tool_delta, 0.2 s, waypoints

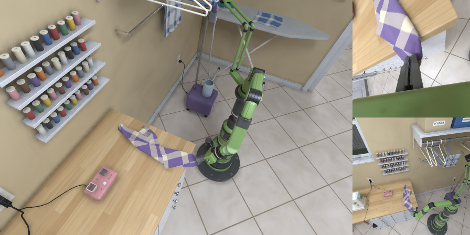R 182 1088 558, -66 75 6, 47 36 81, 2. Camera 1866, 5 78 62, 100 -6 0

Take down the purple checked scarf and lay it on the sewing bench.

R492501502499497495498
